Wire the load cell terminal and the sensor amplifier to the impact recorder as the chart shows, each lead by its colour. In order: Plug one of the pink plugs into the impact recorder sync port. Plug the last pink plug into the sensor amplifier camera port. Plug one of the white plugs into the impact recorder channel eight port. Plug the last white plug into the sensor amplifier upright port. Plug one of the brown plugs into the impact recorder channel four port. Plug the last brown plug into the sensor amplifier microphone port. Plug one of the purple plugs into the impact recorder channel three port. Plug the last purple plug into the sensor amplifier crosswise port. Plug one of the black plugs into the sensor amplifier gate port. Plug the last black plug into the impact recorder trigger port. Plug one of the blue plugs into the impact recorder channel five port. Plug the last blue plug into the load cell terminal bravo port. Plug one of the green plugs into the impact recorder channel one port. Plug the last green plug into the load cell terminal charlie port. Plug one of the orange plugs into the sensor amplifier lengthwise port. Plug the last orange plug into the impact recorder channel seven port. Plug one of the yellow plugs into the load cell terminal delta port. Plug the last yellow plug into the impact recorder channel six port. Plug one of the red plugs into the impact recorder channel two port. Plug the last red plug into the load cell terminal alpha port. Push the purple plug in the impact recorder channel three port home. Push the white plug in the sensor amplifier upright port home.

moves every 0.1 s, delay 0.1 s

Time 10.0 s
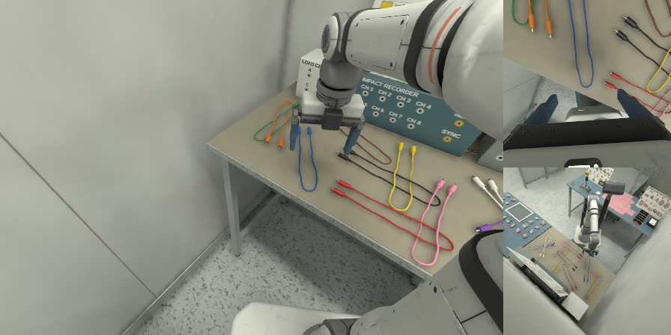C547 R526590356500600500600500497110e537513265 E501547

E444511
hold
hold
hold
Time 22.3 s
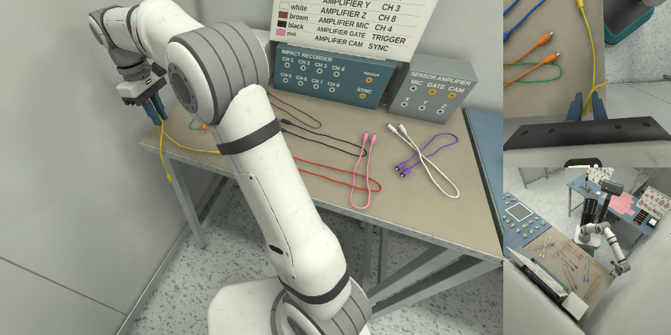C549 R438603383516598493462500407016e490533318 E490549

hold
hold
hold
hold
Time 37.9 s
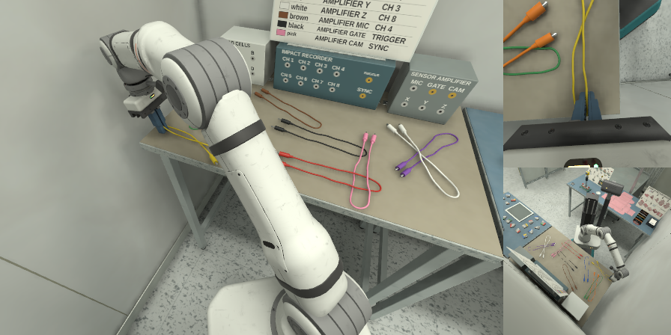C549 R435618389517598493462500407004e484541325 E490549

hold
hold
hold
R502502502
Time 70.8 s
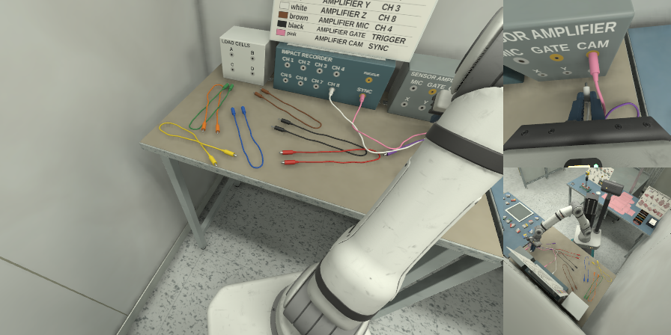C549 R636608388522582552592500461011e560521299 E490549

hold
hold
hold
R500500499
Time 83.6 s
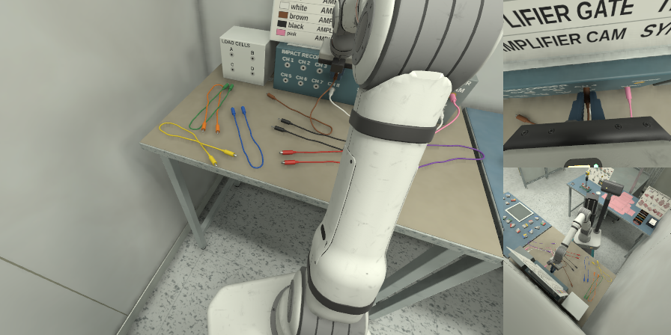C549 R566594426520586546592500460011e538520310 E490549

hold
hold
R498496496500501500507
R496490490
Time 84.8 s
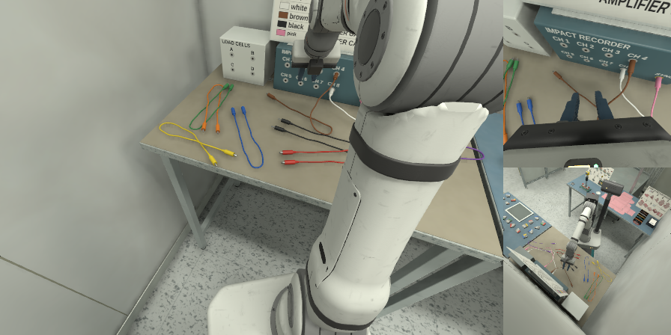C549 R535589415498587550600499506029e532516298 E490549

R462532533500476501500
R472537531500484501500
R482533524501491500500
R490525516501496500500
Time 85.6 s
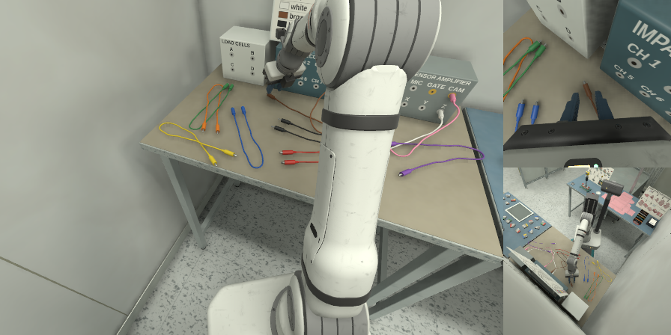C549 R519609431481587546593500538029e530523317 E490549

R499506504
R497513507
R497517508
R498517506
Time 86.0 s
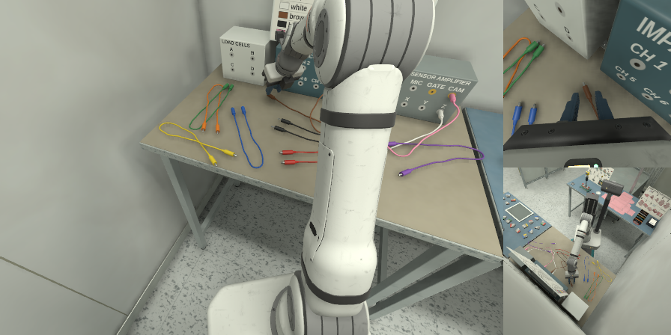C549 R519612433481587546593500538029e530525321 E490549

R499514503
R499510501
R500504500
hold
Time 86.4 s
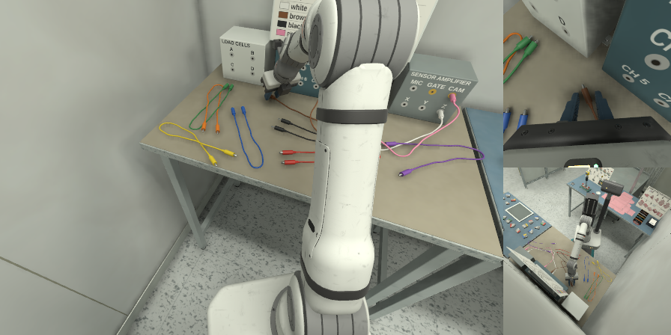C549 R518617434481587546593500538029e530527323 E490549

hold
R500503500500501500471
hold
hold
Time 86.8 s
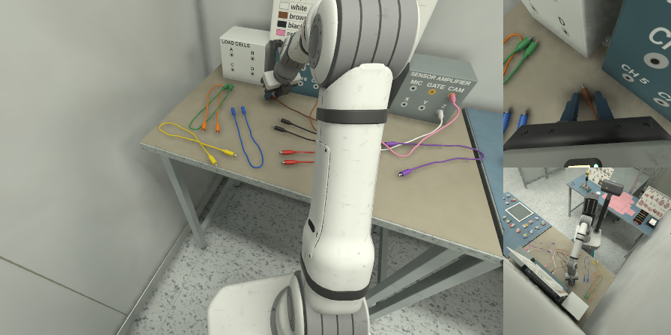C549 R518617434481586547593500537025e530526323 E490549

hold
hold
hold
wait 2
R501493499
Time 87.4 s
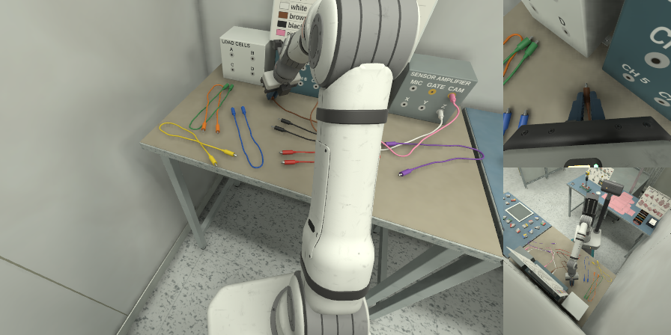C549 R518617434481586547593500537011e530526323 E490549

R502482496
R504466492
R507455488500501500500
R510447482499502500500
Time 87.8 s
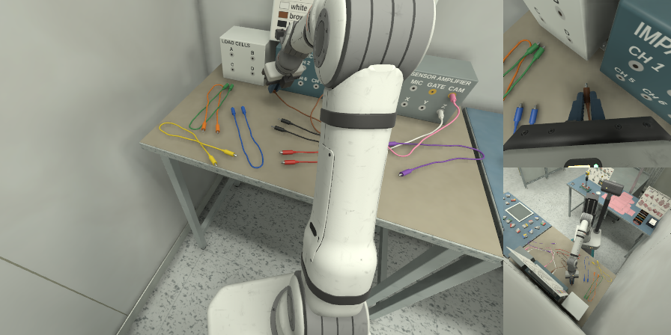C549 R520604431482586547593500536011e530523315 E490549

R513444477499504500500
R515444476500505500500
R516444475500505500500
R516444475500504500500
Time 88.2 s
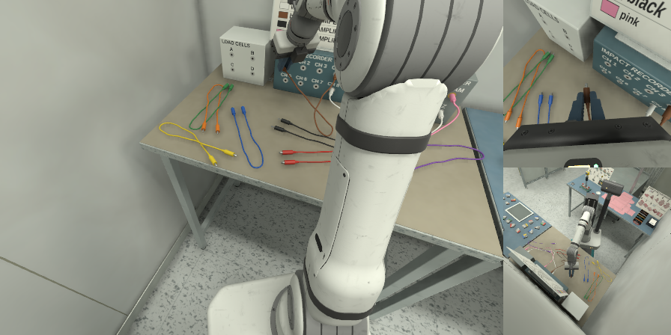C549 R526580421485586548595500530011e531517300 E490549

R516443475500504500500
R516443475499505500500
R516444475499505500500
R517446474500506500500
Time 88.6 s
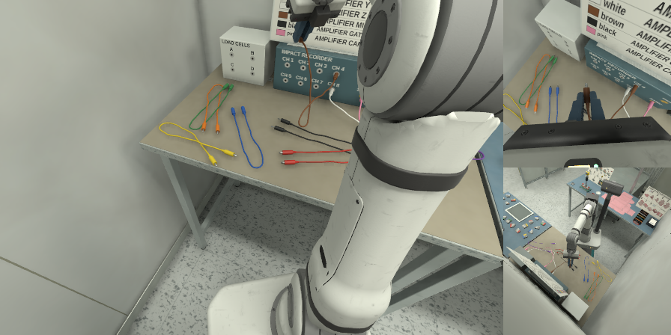C549 R533555410488587549597500523011e532514289 E490549

R521448473500507500500
R529455470500509499500
R538467468499512499500
R546489469500515500500
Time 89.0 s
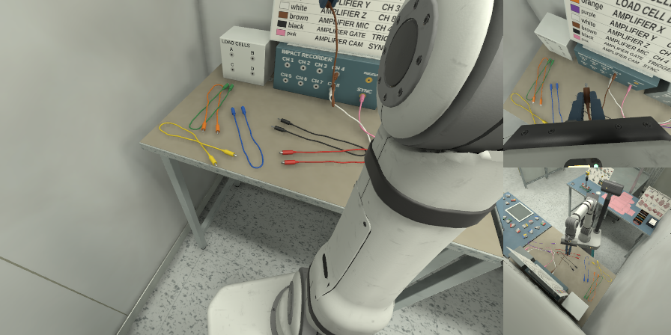C549 R545536397495587550600500510011e532513280 E490549

R552512473500516500500
R553529479500516500500
R551537484499515500500
R549542489499514499500
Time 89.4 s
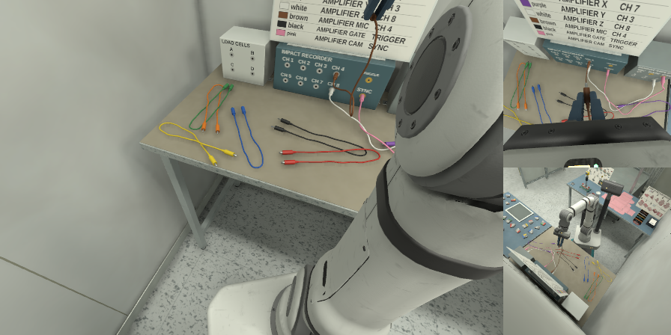C549 R567545387506587550599501487011e531512272 E490549

R548545493500512499500
R547546497500510499500
R546547501500509499500
R545549504500507499500
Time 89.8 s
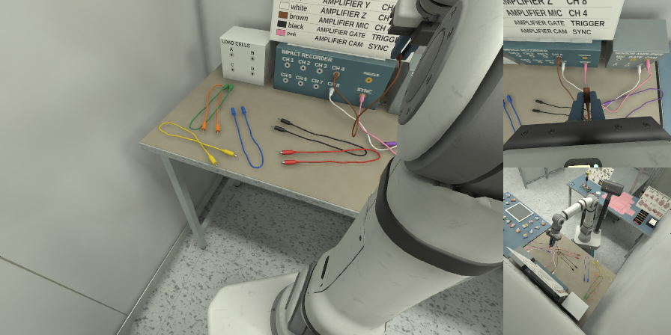C549 R587564384514586548596500471011e532513276 E490549

R544549506500506500500
R543547509500506500500
R540545512500505499500
R534539519500504499500
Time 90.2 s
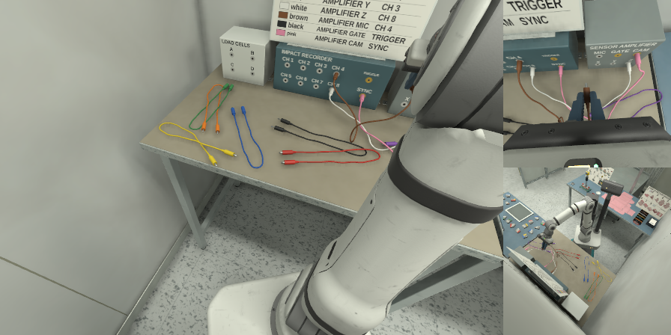C549 R605584388518587547593500464011e541514287 E490549

R527531524
R518521523
R510512518
R504506510
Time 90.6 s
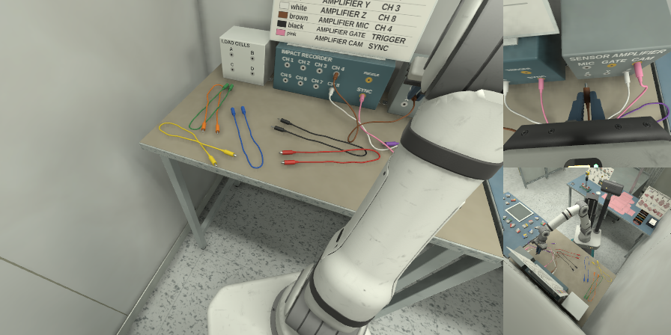C549 R614594397519587546592500462011e549518298 E490549

R501502504
hold
hold
R504500505500501500500
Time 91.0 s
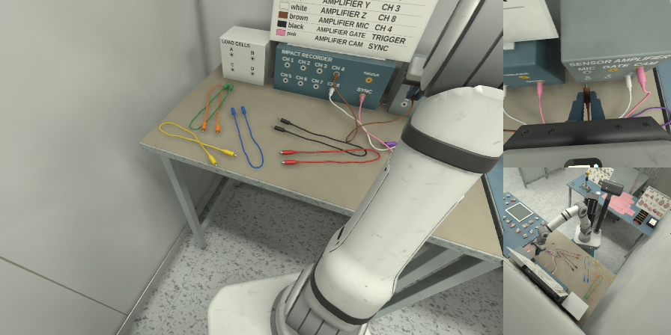C549 R614594398519586546592500462011e550518298 E490549

R507500509
R507500511
R506500510
R505500510
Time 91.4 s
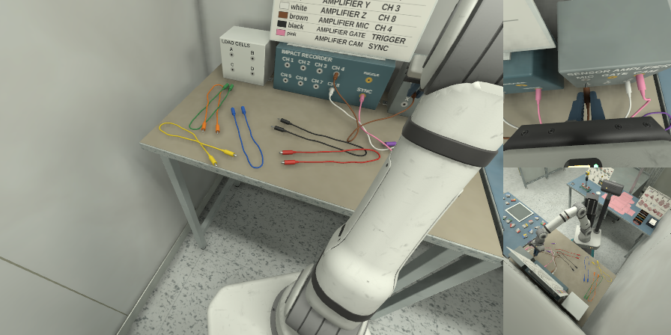C549 R617594402520586546592500461011e552520302 E490549

R503500508
R503500506
hold
hold
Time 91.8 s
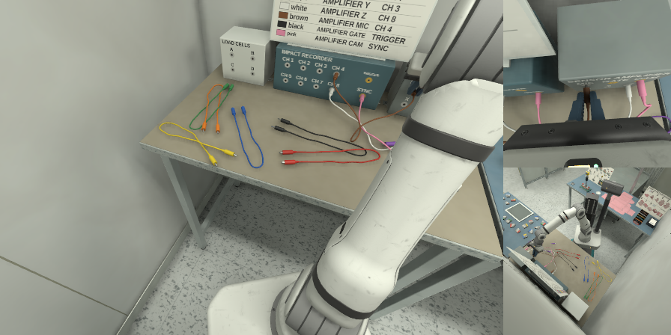C549 R618594404519587545592500461011e553521304 E490549

R503501506
R504501508
R504502509
R504502509
hold
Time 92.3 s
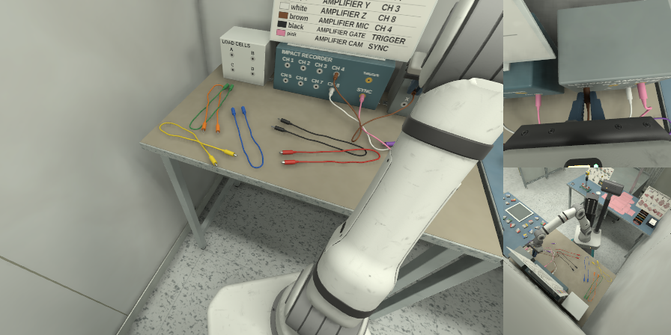C549 R618594405519587545592500461011e554521306 E490549

hold
R501502502
R500501498
R499501497
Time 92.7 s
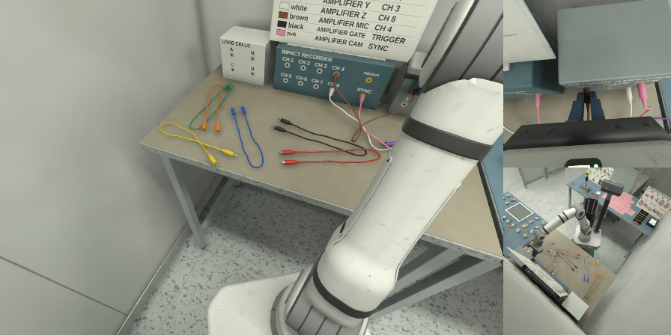C549 R618594404520586546592500461011e553521304 E490549

hold
hold
R499501497499500501511
hold
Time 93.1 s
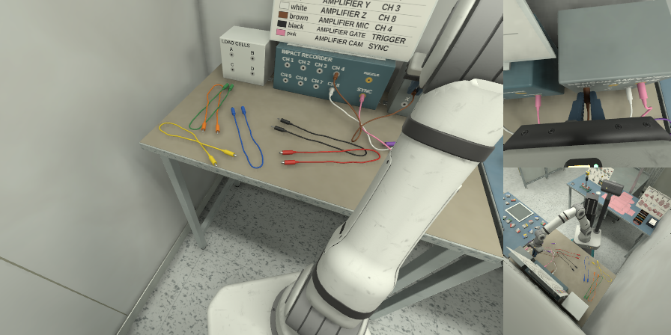C549 R618594404520586547592500461011e553521303 E490549

hold
hold
R499496497
R496489491
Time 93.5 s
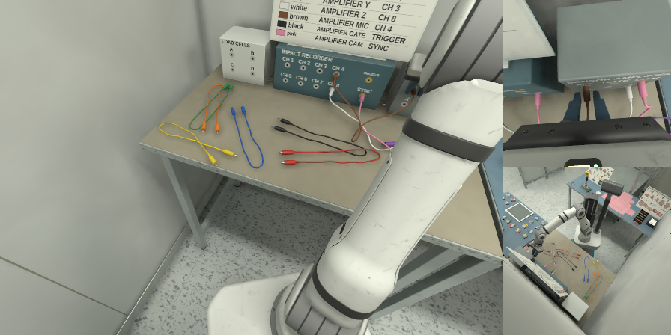C549 R617594403519586546592500461022e553520303 E490549

R493484482500496500500
R490481473500488499500
R489485470500479500500
R491495474500472500500
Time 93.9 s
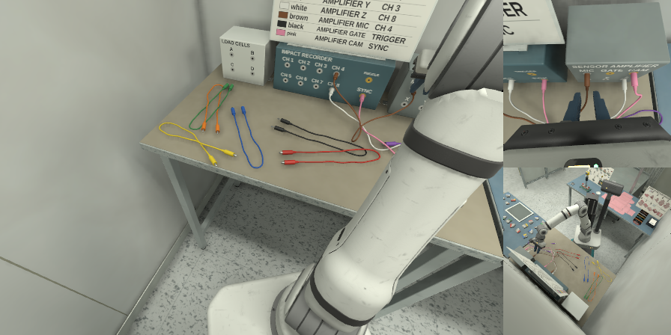C549 R613587393512586549597500477022e549517294 E490549

R494503479499469500500
R494505480499468500500
R494505481500467500500
R495506482500467500500
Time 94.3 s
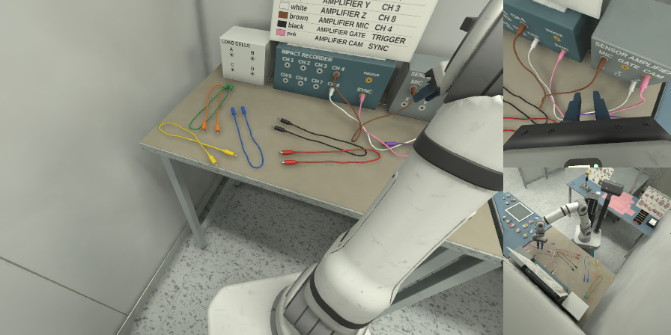C549 R610588384488586549597500525022e552517293 E490549

R495507482500468500500
R494506482500468500500
R495506483499467500500
R496507483499467500500
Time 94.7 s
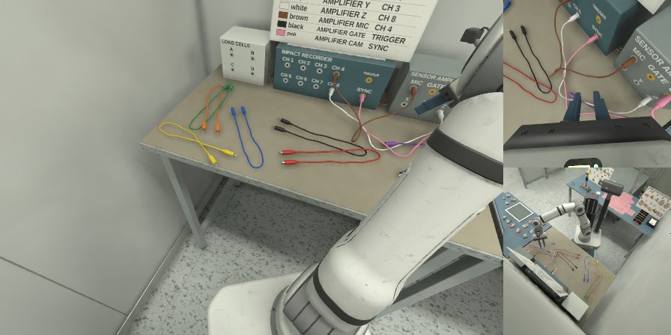C549 R608591376466587537573500568022e559520296 E490549

R496507483500468500500
R496506483500468500500
R496506482499468500500
R496507482499468500500
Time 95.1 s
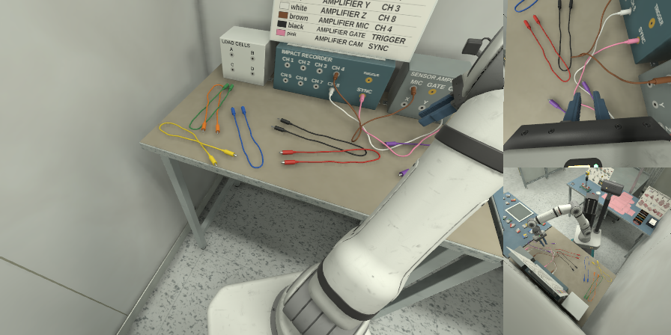C549 R606594368453586516533500594022e564523300 E490549

R496507481500467500500
R497508480500467500500
R497509478500468500500
R496509477500468499500
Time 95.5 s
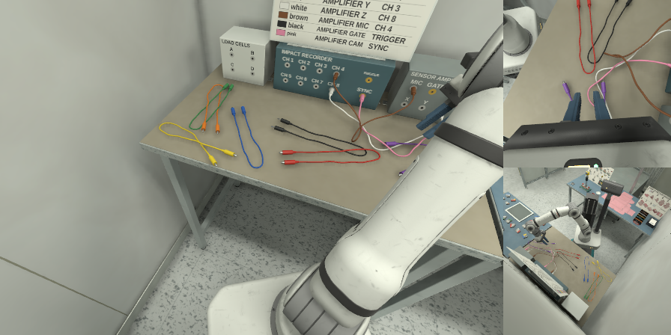C549 R605597360450586492484500599022e566525304 E490549

R494512476500470499500
R493518476499473500500
R492521480499480500500
R492519487500490500500
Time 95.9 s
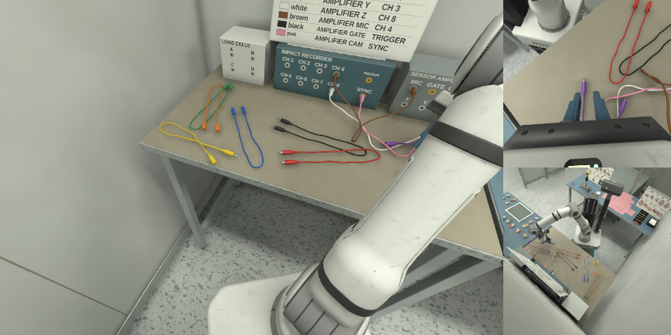C549 R601605350457586473447500585022e563524304 E490549

R494513493500497500500
R498506498
hold
hold
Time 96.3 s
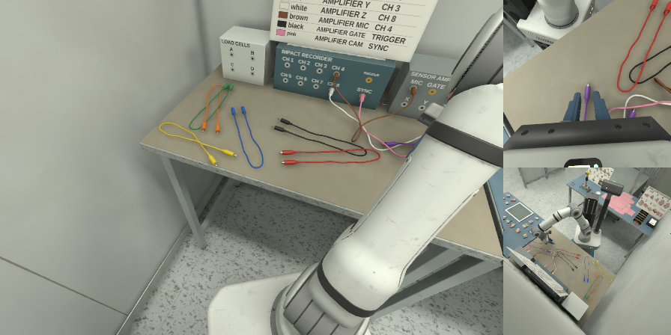C549 R600608348458586472444500583022e563523304 E490549

hold
R499504499500505500500
R497509497500510500500
R497514496500512500500
R496517497500511500500
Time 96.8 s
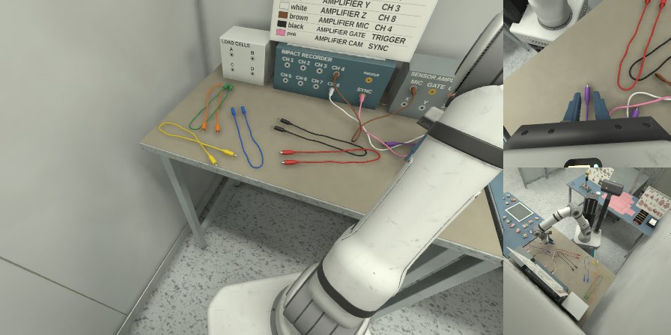C549 R599612347455586477455500589022e563523303 E490549

R497517498500506500500
R498512498
R499506499
hold
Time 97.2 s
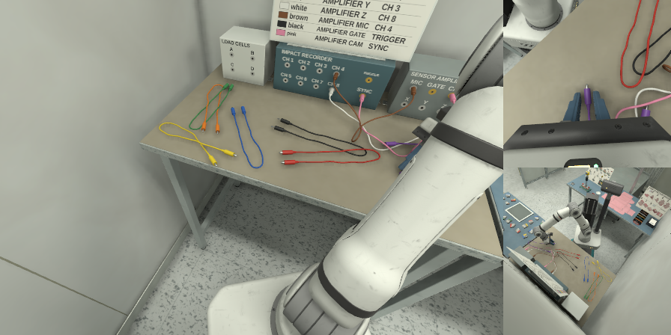C549 R598617346454587480460500592022e564523303 E490549

R500502500500500500478
hold
hold
hold
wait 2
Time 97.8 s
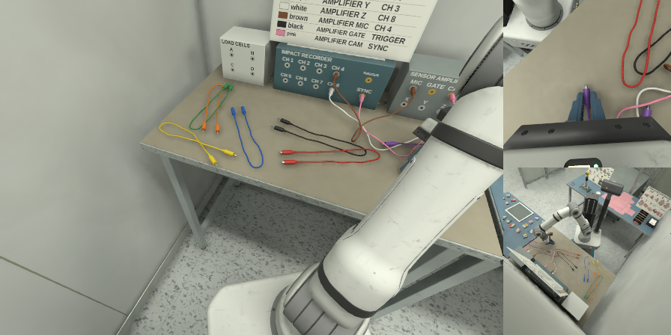C549 R598617346454587480460500592011e564523303 E490549

hold
hold
R500493501
R502482502500501500500
R505467502500505500500
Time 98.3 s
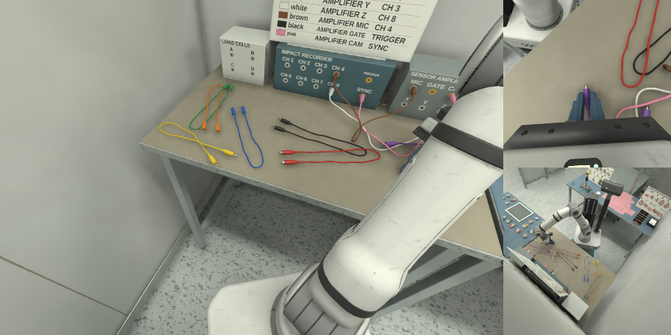C549 R598615346454586480460500592011e563523301 E490549

R508457503500510501500
R511453504499518503500
R512452505499526505500
R513453505500530505500
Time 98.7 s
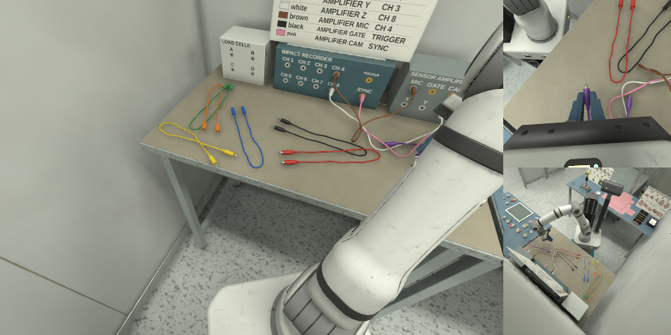C549 R602596348449585490480500598011e563521297 E490549

R514453505500532505500
R514453505500532505500
R514452505501531505500
R512451504502531504500
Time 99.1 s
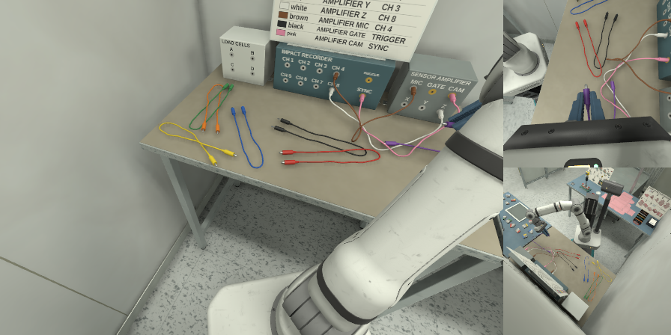C549 R609576351444582516527500596011e562520291 E490549

R512450504502532504500
R512447504503532504500
R512445504503531503500
R511443504503531502500
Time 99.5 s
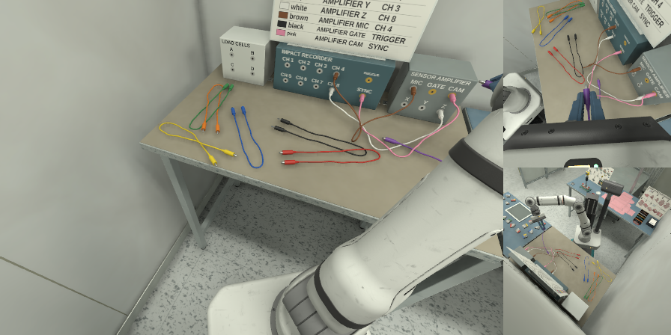C549 R614553352454578543569500573011e557517285 E490549

R510441503503532502500
R509440503503532502500
R509439503503532501500
R509438503503531501500
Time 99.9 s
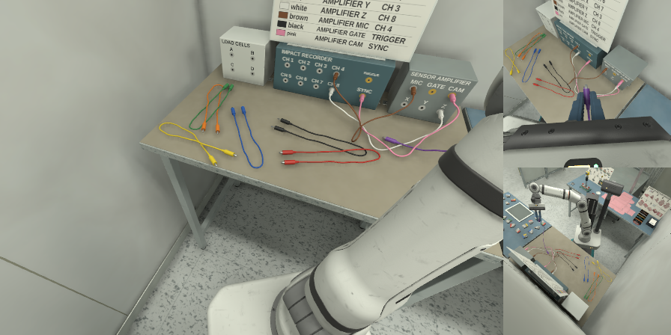C549 R619527354479575563595500532011e551515281 E490549

R508439502504531501500
R509444502504529500500
R507450501503525499500
R506464501502519500500
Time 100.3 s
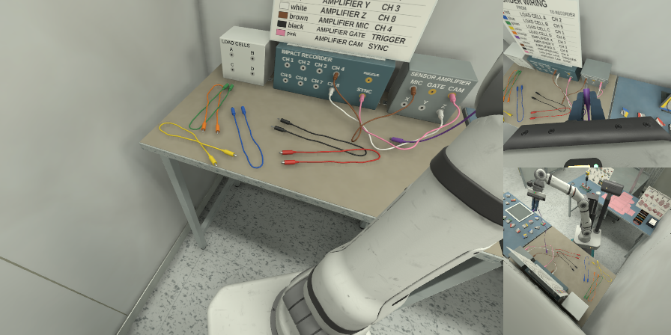C549 R623501354508572569599500488011e552515282 E490549

R504477501501513500500
R502489501
hold
R501500500500500500500
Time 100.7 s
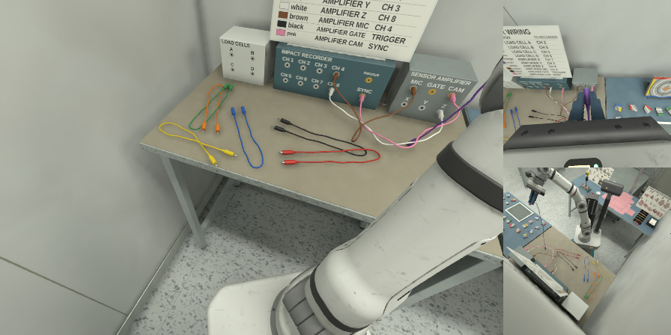C549 R624492355520571568596500473011e554516284 E490549

hold
R500500500
hold
hold
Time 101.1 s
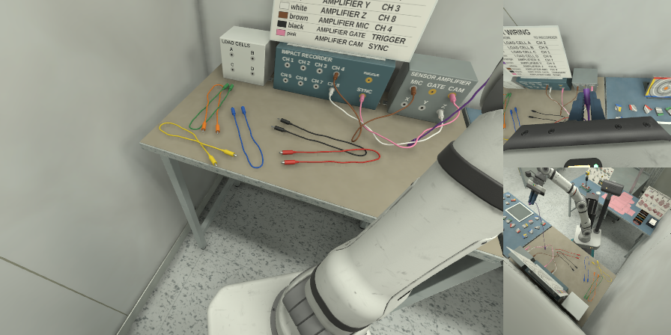C549 R624492355520571568596500472011e554516284 E490549

hold
hold
R497493501503500499500
R494485503506500498500
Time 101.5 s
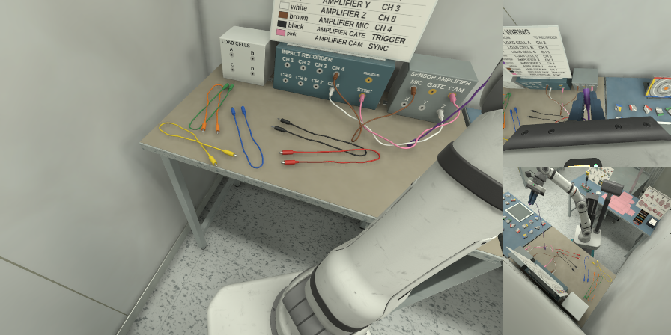C549 R624492355520570568596500473011e553516284 E490549

R491476504510500497500
R489470506513500497500
R487467506513500497500
R488468506513500496500
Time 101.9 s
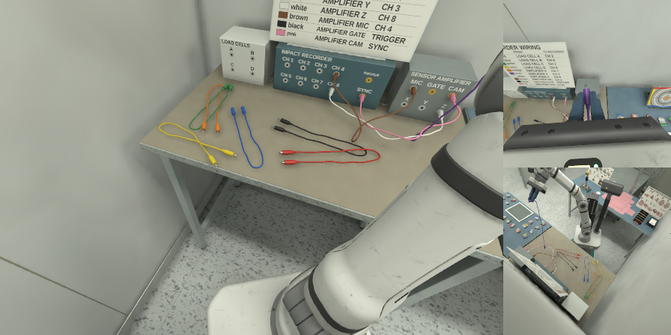C549 R620481357523558578596500472011e550515282 E490549

R491475505511500497500
R493482502508500498500
R497490502
hold
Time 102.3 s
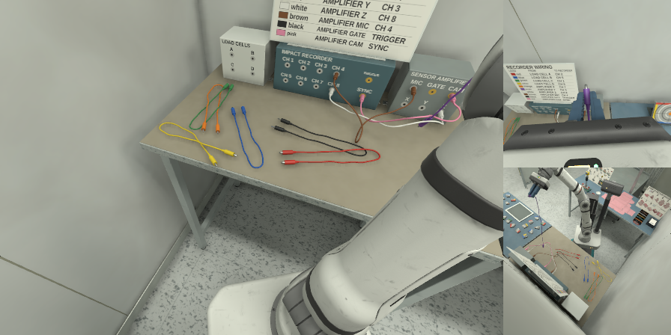C549 R616471359525546585596500472011e547514281 E490549

hold
hold
hold
hold
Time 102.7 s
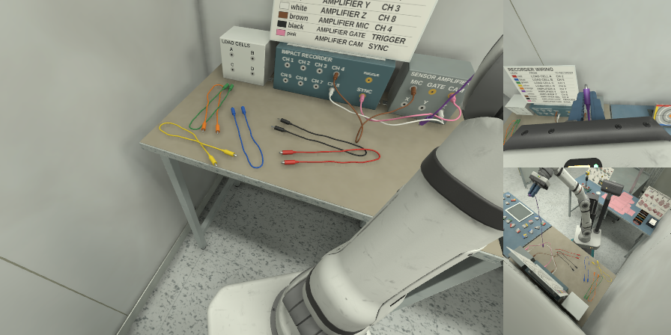C549 R616471359525546586596500472011e548514281 E490549

hold
hold
R497495495501500500500
R493489489502500499500
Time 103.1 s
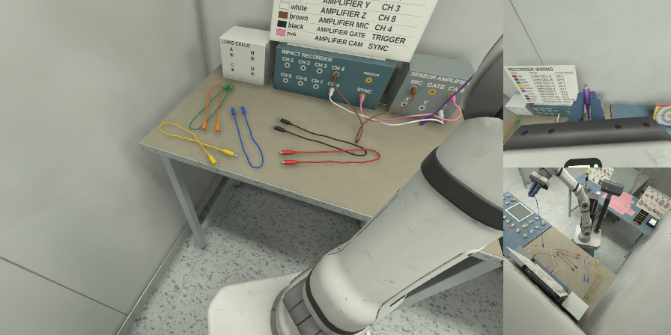C549 R616471359525545586596500472011e547514280 E490549

R488484483503500499500
R486481481503500499500
R486480480503500499500
R486481481503500499500
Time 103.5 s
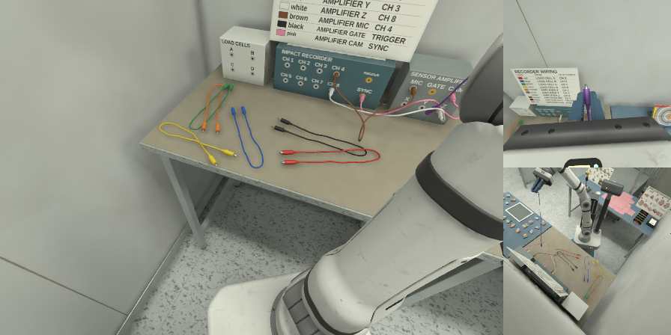C549 R611464352526541587596500472011e545514278 E490549

R488484484503500499500
R491488489
R497494495501500500500
hold
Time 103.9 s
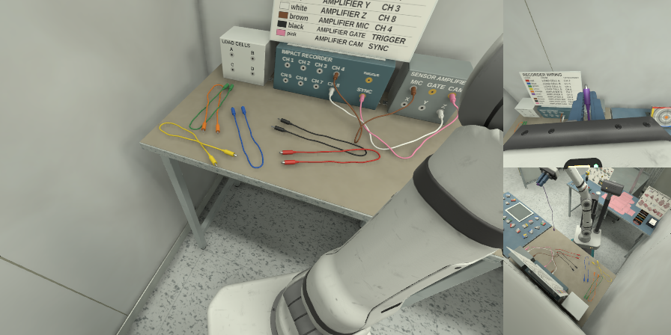C549 R607457345526538589596500472011e545514277 E490549

hold
hold
R500500500
hold
